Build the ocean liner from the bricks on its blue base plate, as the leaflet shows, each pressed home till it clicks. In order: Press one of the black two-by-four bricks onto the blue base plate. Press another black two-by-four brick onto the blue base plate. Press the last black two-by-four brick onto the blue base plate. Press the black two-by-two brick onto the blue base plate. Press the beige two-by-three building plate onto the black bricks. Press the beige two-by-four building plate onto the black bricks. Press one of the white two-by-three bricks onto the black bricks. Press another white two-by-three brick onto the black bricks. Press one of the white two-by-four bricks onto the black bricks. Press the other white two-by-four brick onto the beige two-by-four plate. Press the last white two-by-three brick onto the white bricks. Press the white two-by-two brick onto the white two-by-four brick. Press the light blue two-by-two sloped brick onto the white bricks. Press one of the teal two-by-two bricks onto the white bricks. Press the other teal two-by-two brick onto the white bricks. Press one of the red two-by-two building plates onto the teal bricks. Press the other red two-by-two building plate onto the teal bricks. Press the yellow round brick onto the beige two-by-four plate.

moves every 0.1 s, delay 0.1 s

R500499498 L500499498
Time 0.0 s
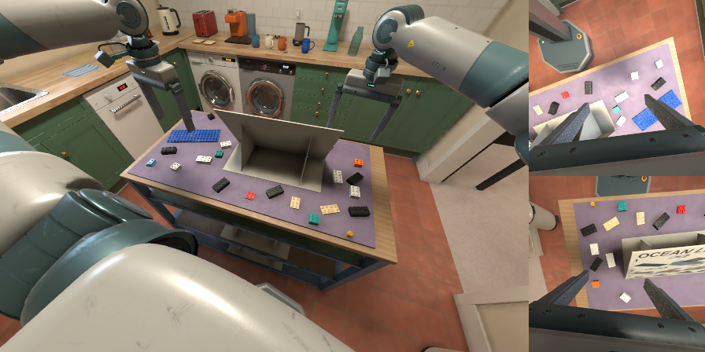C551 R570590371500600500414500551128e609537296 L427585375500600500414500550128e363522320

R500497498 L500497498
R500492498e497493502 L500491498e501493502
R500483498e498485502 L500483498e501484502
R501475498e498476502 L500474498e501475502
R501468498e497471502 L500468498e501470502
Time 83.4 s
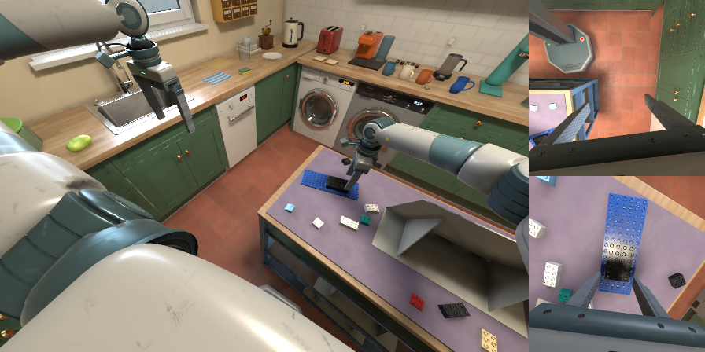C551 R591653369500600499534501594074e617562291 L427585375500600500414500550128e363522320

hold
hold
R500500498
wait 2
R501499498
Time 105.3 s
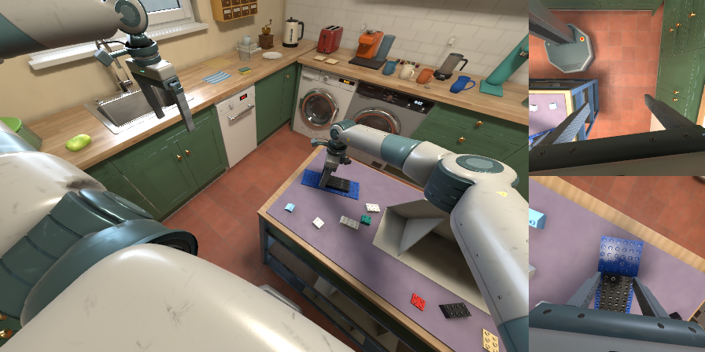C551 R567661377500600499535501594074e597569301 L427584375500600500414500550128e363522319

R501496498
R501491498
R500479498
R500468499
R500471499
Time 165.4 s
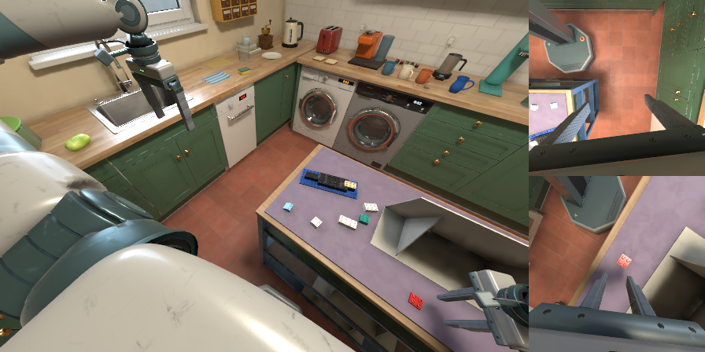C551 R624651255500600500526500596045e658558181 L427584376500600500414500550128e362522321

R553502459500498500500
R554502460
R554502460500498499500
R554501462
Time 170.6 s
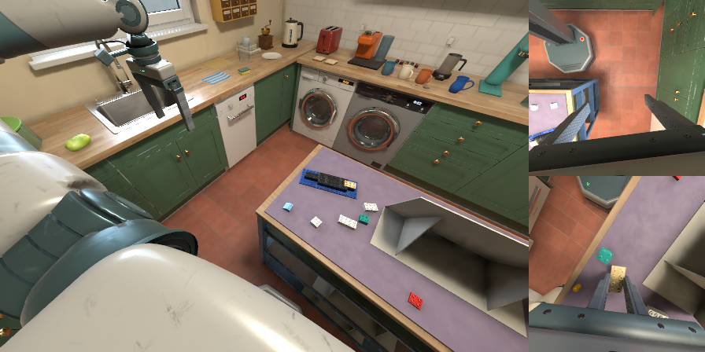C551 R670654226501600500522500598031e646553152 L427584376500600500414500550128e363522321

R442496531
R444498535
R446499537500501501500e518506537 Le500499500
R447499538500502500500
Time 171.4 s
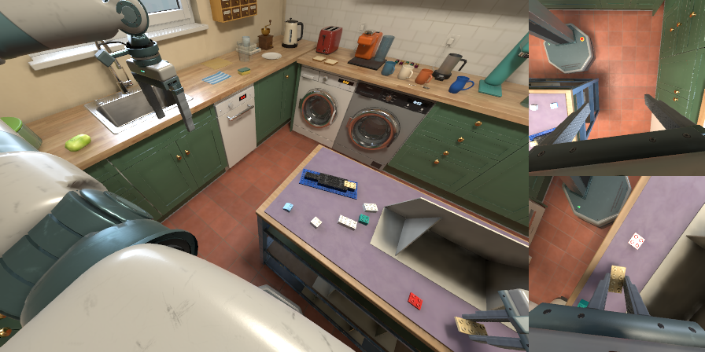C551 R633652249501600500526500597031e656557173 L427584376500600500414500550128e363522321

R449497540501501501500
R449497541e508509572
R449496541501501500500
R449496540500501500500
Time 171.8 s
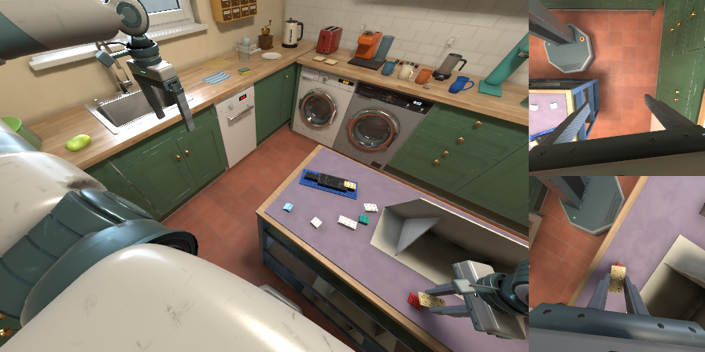C551 R615652263500600500527500596031e660560196 L427585376500600500414500550128e363522321

R449496540
R449496540500501501500e489510578
R449496540
R449496539501501500500
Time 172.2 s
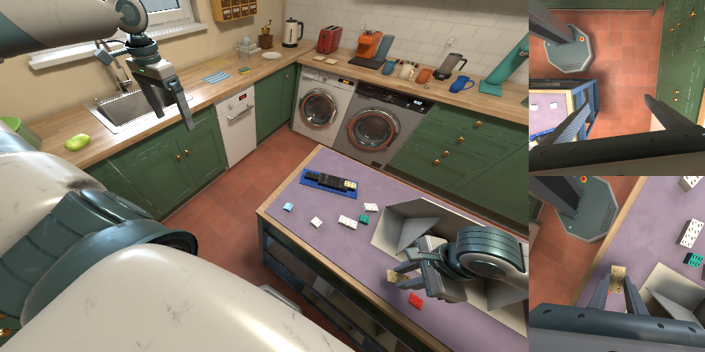C551 R598650277500600499528500596031e659563222 L427584376500600500414500550128e363522320

R450496539501501500500
R454496543e473505568
R459496547500501501500
R464495551500501501500
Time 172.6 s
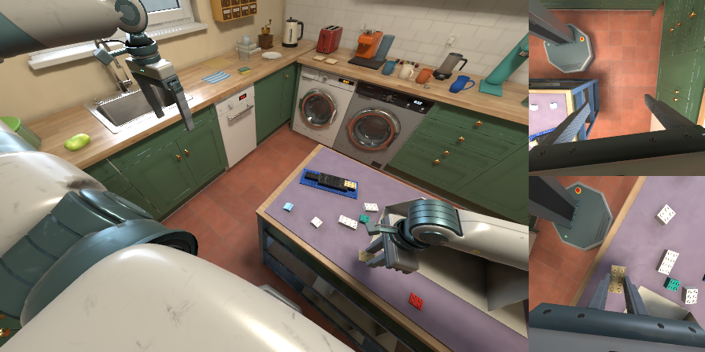C551 R581649291501600500530500596031e652566247 L427584376500600500414500550128e363522320

R466495554
R467494555501501500500
R468494555
R472495557e464497545
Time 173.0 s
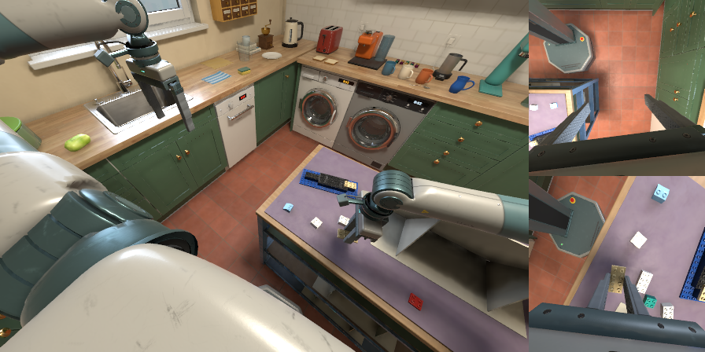C551 R569648309500600499531501595031e641567267 L427584375500600500414500550128e363522320

R477497559501501500500
R482498561
R486498561
R489498562502501500500
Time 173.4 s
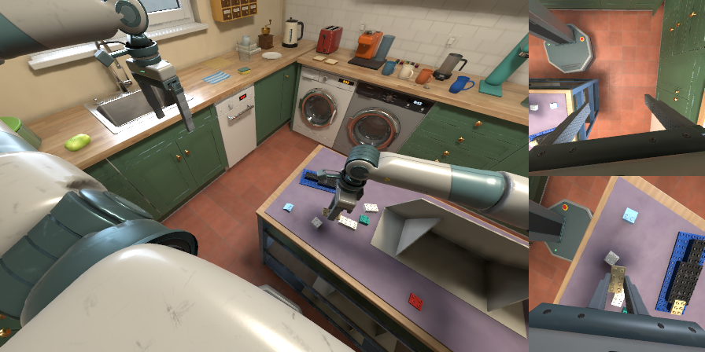C551 R560647329500600498532502595031e628566281 L427585375500600500414500550128e363522320

R491497562
R492498563501501500500
R493498563
R494499563501501500500
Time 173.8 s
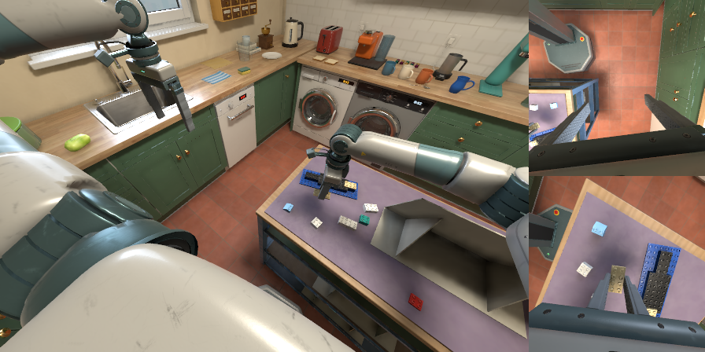C551 R556647351500600499533501595031e615566292 L427584375500600500414500550128e363522320

R496501562
R499506559
R502511554
R503518539
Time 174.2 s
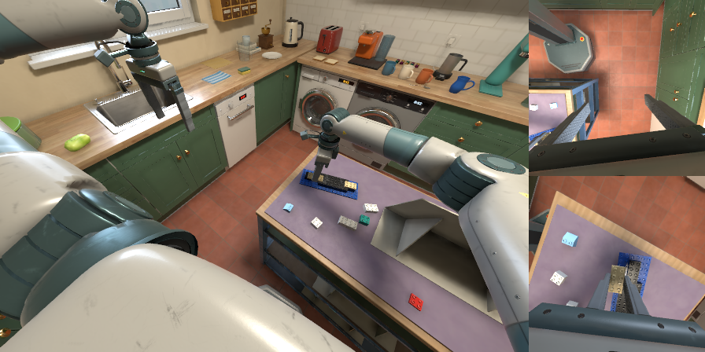C551 R554648372499600498533502594031e598567301 L427585375500600500414500550128e363522319

R503523520
R502520506
hold
hold
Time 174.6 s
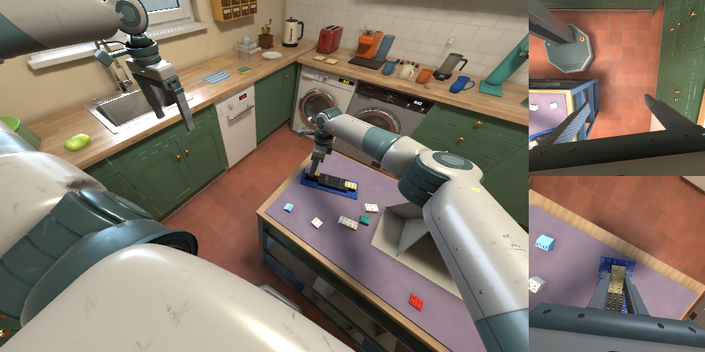C551 R554654382500600499533501594031e587571305 L427585375500600500414500550128e363522319

hold
hold
hold
hold
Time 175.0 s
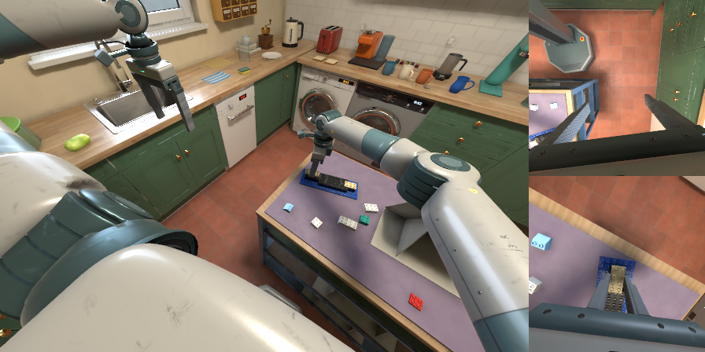C551 R554655383500600499533501594031e587572305 L427584375500600500414500550128e363522320

R501499497
hold
R502499497
hold
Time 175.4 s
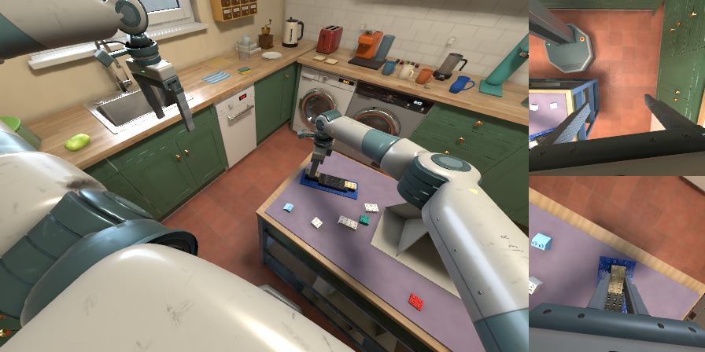C551 R555656382500600499533501594031e587572305 L427584375500600500414500550128e363522319

hold
R500498498
hold
R500499497
R501500496
R501501495
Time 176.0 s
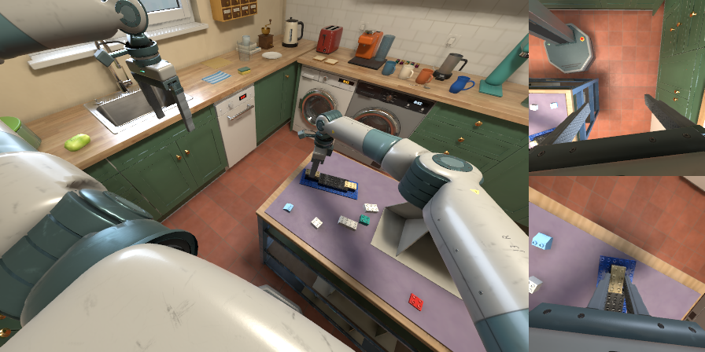C551 R555655382500600499533501594031e587572305 L427585375500600500414500550128e363522319

R501501496
R501502497
hold
hold
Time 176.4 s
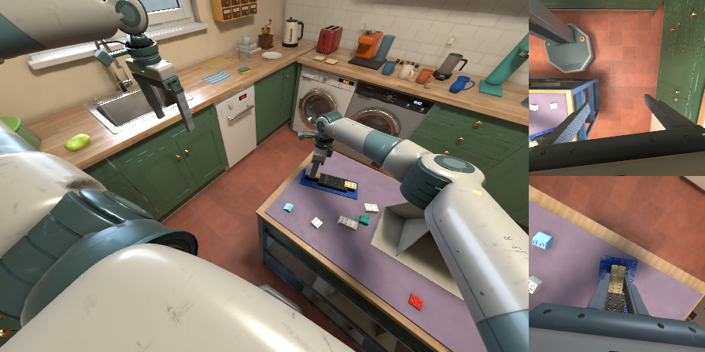C551 R555656381500600499533501594031e588572304 L427584375500600500414500550128e363522320

hold
R500499498
R500500498
R500502498
R500503498
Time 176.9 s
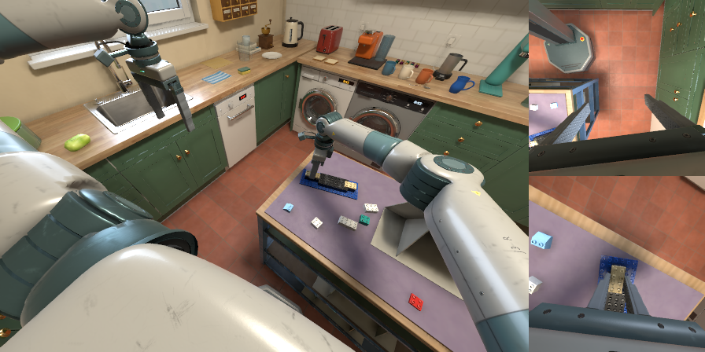C551 R555657381500600499533501594031e588572304 L427584375500600500414500550128e363522319

hold
hold
R501503498
R501506498
R501509498
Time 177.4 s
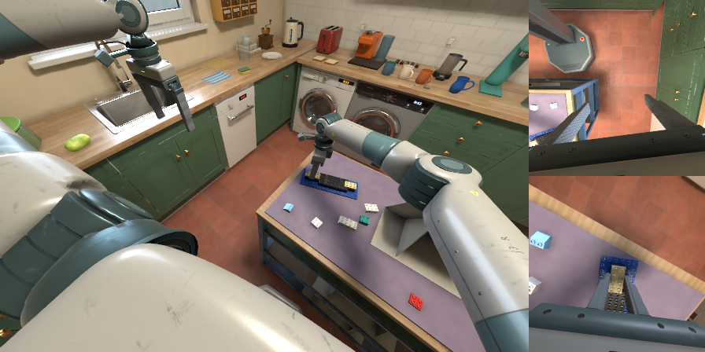C551 R555657381500600499533501594031e588573305 L427585375500600500414500550128e363522320

R501513498
R501516498
R501518498
R501519498
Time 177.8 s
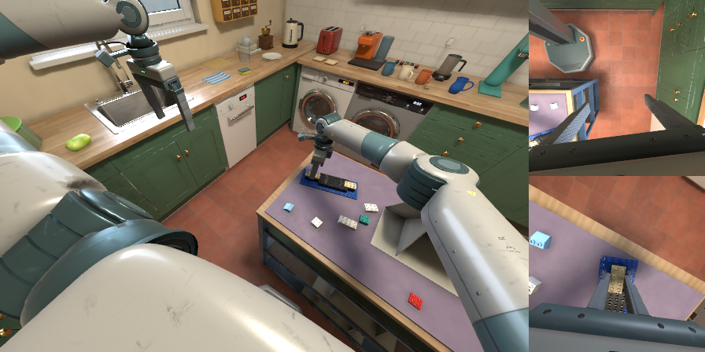C551 R556658382500600499533501594031e587573306 L428585376500600500414500550128e363522321

hold
hold
R501514498
R500509498
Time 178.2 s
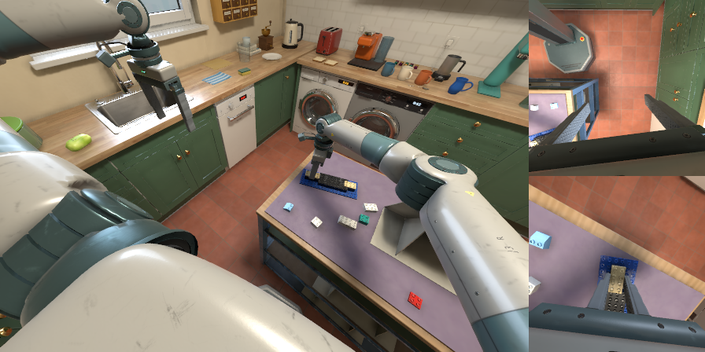C551 R556658383500600500533500594031e587574306 L428585376500600500414500550128e364522322

R500504498
R500500498500501500500
R500497498
R500494498
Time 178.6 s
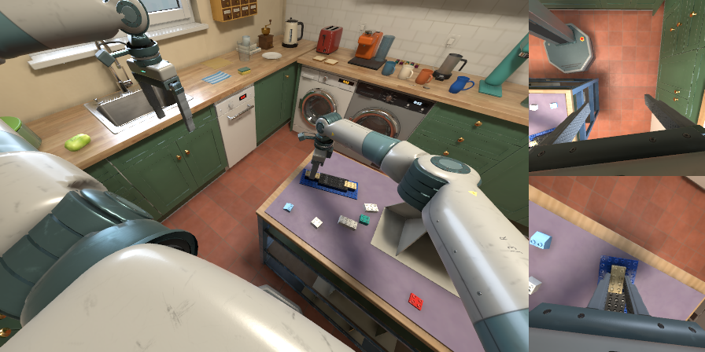C551 R555657382500600499534501594031e587573305 L427585376500600500414500550128e363522320

hold
R501495497
hold
hold
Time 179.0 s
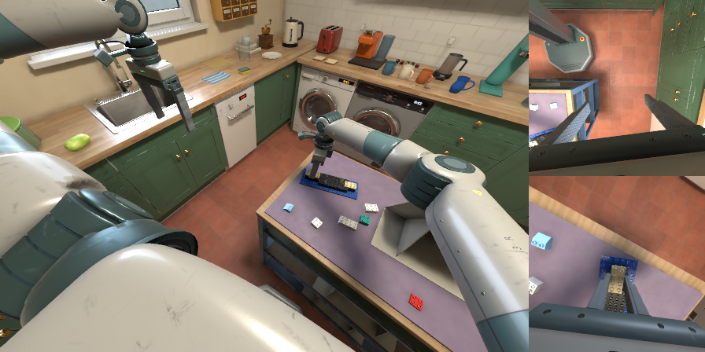C551 R555656381500600499534501594031e589572304 L427584375500600500414500550128e363522319

hold
hold
R500500499
R501502499
R501503499
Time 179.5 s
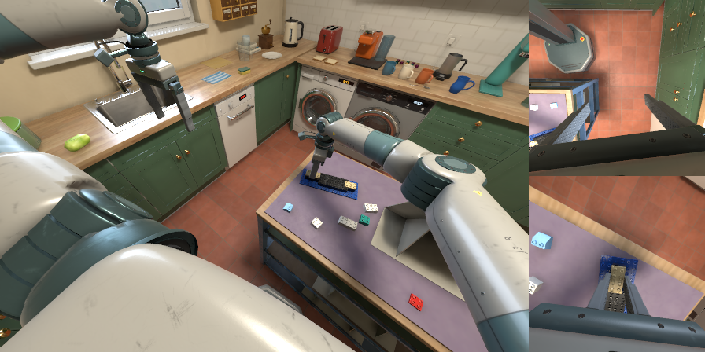C551 R555656381500600499534501594031e589572304 L427584375500600500414500550128e363522319

hold
R500501499
hold
R500500498
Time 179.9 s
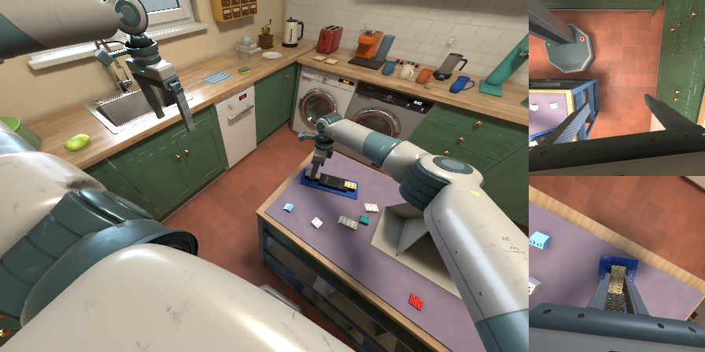C551 R555658381500600499534501594031e588573304 L427584375500600500414500550128e363522319

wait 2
R501503498
R501506498
R501509498
R501512498
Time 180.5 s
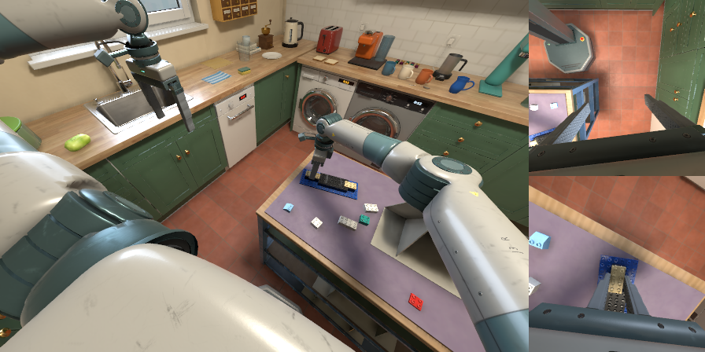C551 R556658382500600500534500594031e588573305 L427584375500600500414500550128e363522320

R501515498
R501517498
R501515498
hold
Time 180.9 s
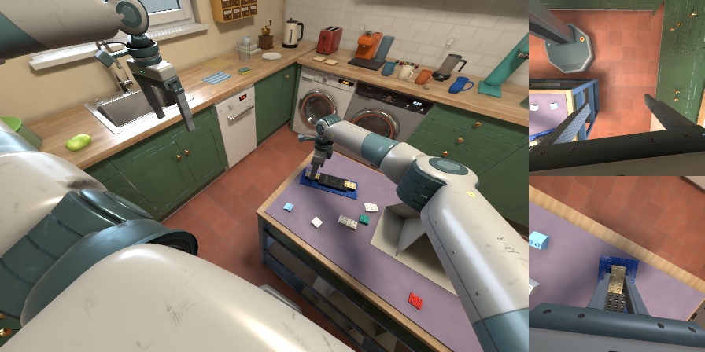C551 R556659383500600500534500594031e588574306 L428585376500600500414500550128e363522321

hold
R501510498
R501505498
R501501498
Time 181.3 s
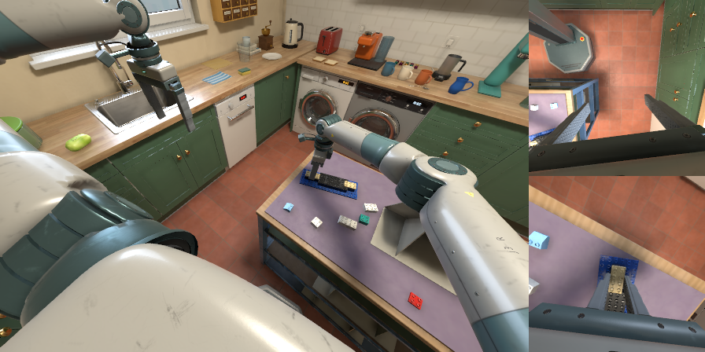C551 R556659383500600500534500594031e587574306 L428585376500600500414500550128e364522321

R501497498
R501496498
R501495498
hold
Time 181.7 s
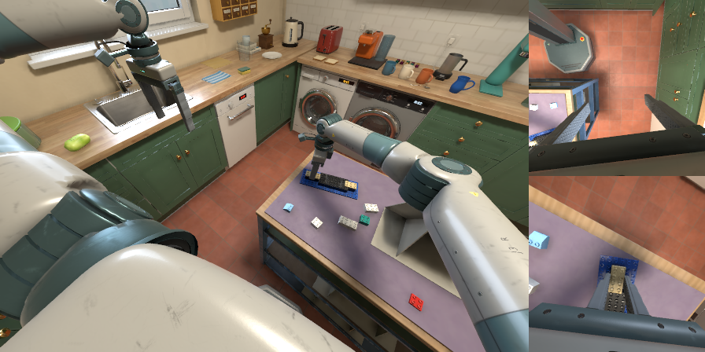C551 R556658381500600499534501594031e588573304 L427585375500600500414500550128e363522319

hold
hold
R500498498
hold
hold
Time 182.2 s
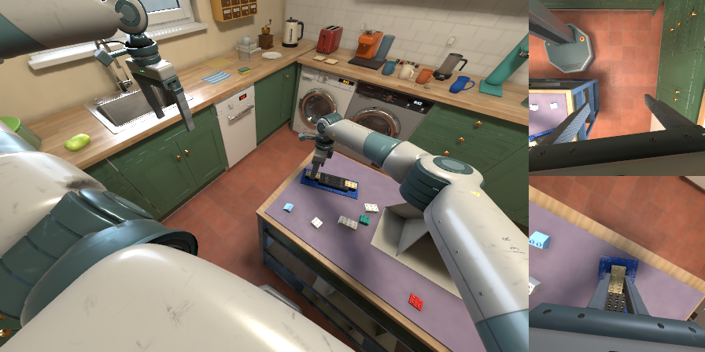C551 R556658381500600500534501594031e588573304 L427584375500600500414500550128e363522319

R501500498
R501501498
hold
hold
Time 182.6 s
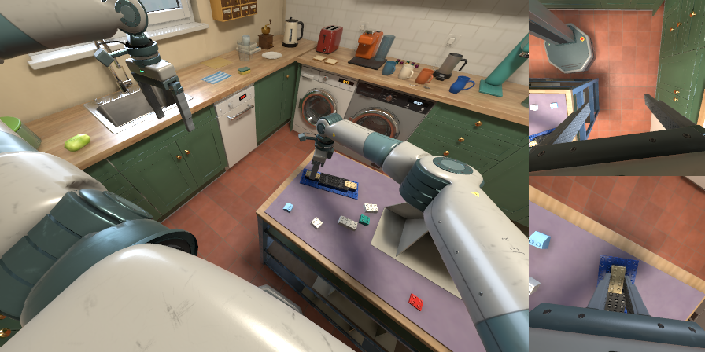C551 R556658381499600499534501594031e588573304 L427584375500600500414500550128e363522319

hold
R500499498500500500515
R500498498500500500512
hold
hold
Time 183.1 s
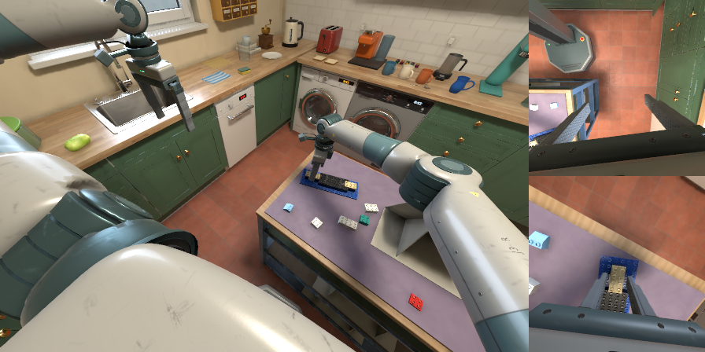C551 R555658381499600499534501594044e588573304 L427584375500600500414500550128e363522319

hold
R500497498
R500492497
R500481497
R501473497
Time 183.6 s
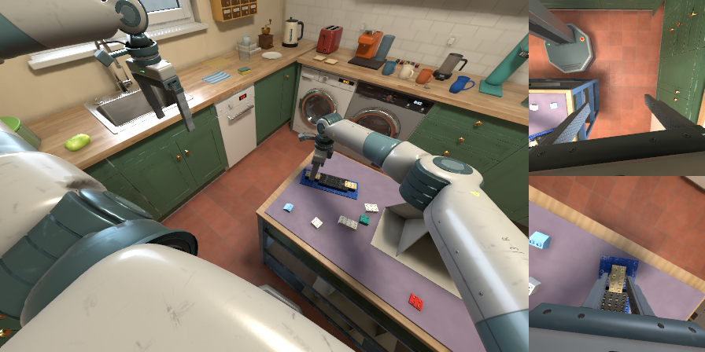C551 R555657381500600499534501594043e589573304 L427584375500600500414500550128e363522319

R501477497
R501487497
hold
hold
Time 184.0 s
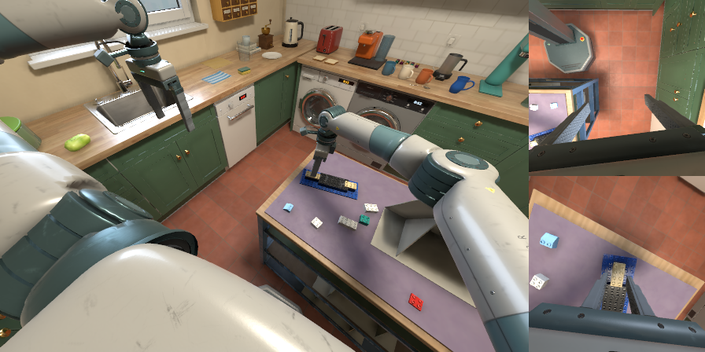C551 R556650381500600500534501594043e591569304 L427584375500600500414500550128e363522320

hold
R501499487500501500504
R504498474500502500500
R507497456500503500497
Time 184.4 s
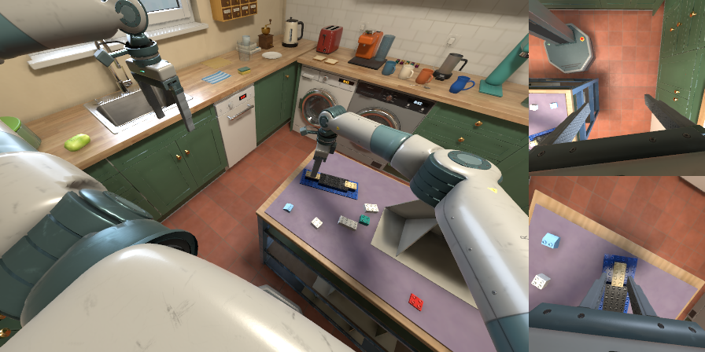C551 R556650379500600499535501594047e592569304 L427585375500600500414500550128e363522319

R509497444500504500500
R509498437500505500500
R509498435500505500500
R509497434499505500500
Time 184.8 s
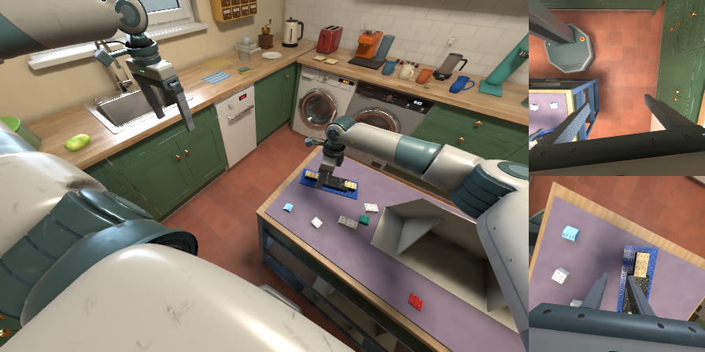C551 R558650362500600501539499592044e608568296 L427584375500600500414500550128e363522320

R508497433499505500500
R508497433499505501500
R508497434499505501500
R508497435499505501500
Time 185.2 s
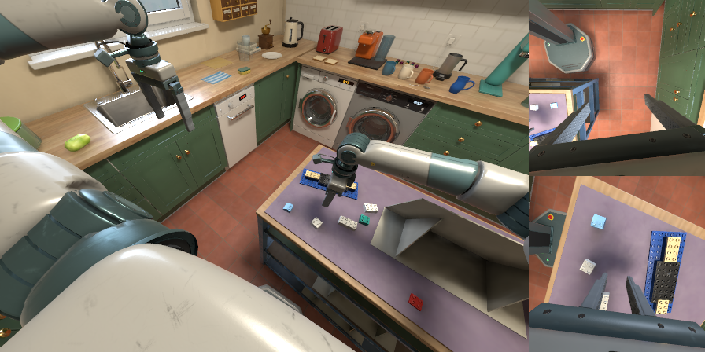C551 R561649340500600501544499590044e623567286 L427585375500600500414500550128e363522320

R509498435499505500500
R514499437499506500500
R521500438499507500500
R527502440499509500500e533501457
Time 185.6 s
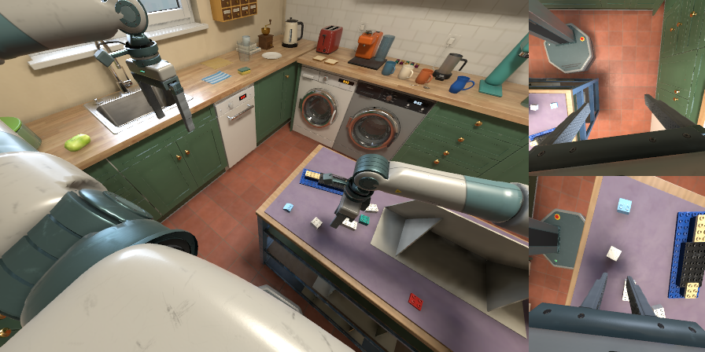C551 R565648319500600501550499587044e634568275 L427584375500600500414500550128e363522320

R530504441499510500500
R531505443499510500500
R532503445499510500500
R537503448499508500500
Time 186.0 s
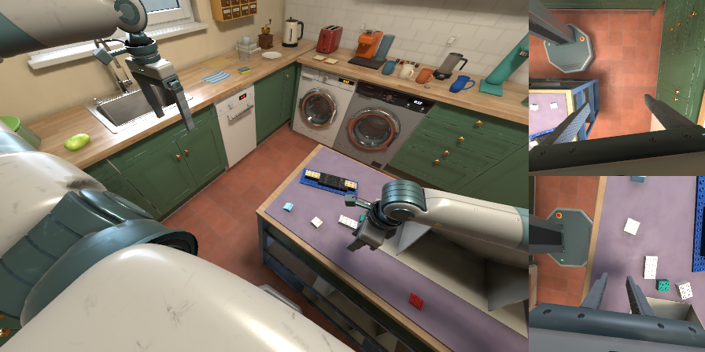C551 R575649300500600501559499581044e645568259 L427584375500600500414500550128e363522320

R542502452499507500500e527494436
R547502454499506500500
R550501456499506500500
R550500457499505500500
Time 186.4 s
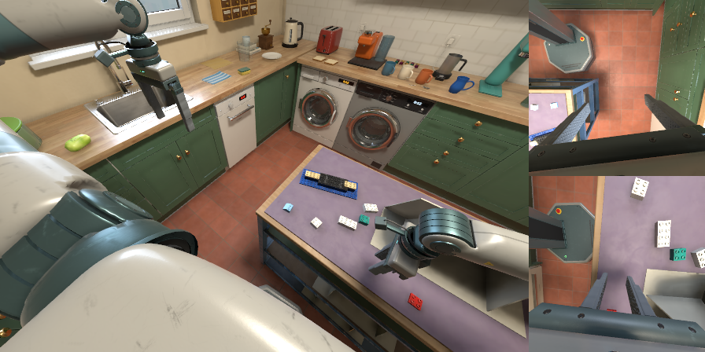C551 R589651284500600501566500575044e655568237 L427585376500600500414500550128e362522320

R549499458500505500500
R548499459500505500500e508486427
R549500459500505500500
R549500458500505500500
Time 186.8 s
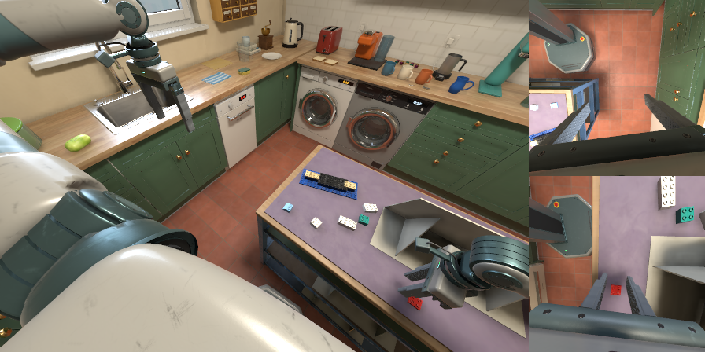C551 R606651270500600500570500571044e660565211 L427585376500600500414500550128e362522320

R549499458500505500500
R549499458500506499500
R549498458500506499500
R549498459499506499500
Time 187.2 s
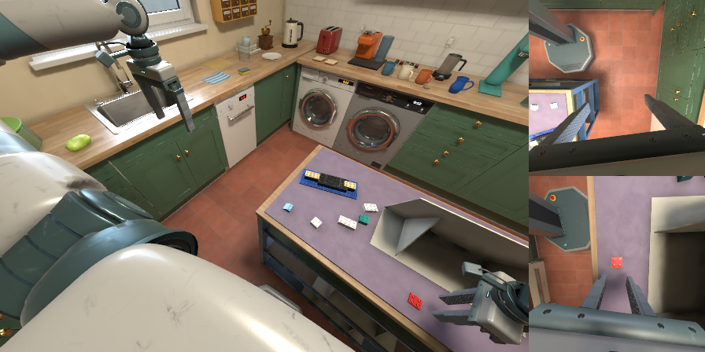C551 R622651256500600501575500567044e659560186 L427585376500600500414500550128e362522321

R550498460499506500500
R550498461500507500500
R551499460500507500500
R551499460500507499500
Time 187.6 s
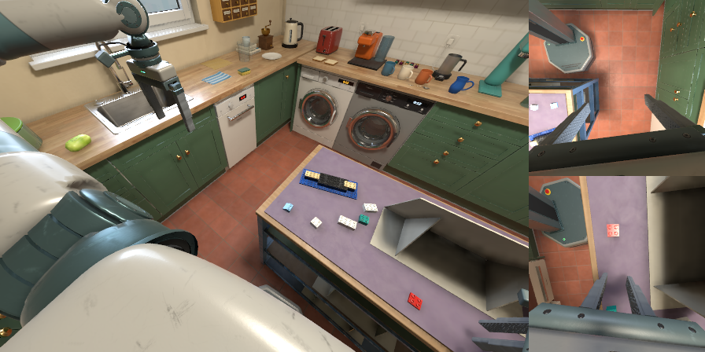C551 R640650243499600500579500561044e653556166 L427585376500600500414500550128e362522321

R551500459500507499500
R550501460500507499500e483495468
R549501461500508500500
R550500465500513500500
